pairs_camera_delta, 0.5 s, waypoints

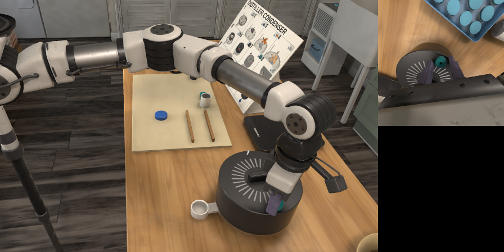R 184 158 640, -5 78 63, -59 49 -65, 38. Base. Camera 632, 5 -77 -63

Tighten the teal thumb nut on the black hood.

position x=+1 y=+2 z=+1 rotation rx=+0.9 ry=-14.3 rz=-11.7 grip=-3
